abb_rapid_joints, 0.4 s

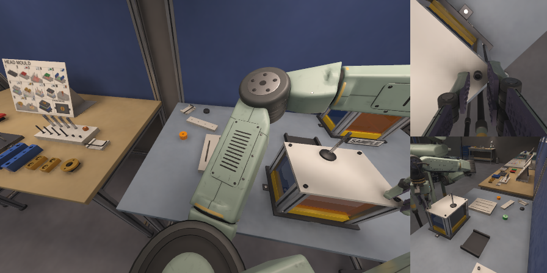R joints 36 116 76 94 63 100 -65, 232 -483 186, 0 0 -100, -95 -31 0, 19. Torso joints 619. Base. Camera 235 -22 501, 69 -19 -70, -27 -96 0
MoveAbsJ [36.3,115.7,76.1,94.4,63.1,100.5,-64.6], vmax, fine, tool0;
g_MoveTo 19.3;
Set_torso [618.7];
Set_base [0.0,0.0,0.0];

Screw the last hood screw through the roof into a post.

MoveAbsJ [36.9,114.6,75.4,94.3,64.0,101.4,-83.1], vmax, fine, tool0;
Set_base [0.0,0.1,0.0];
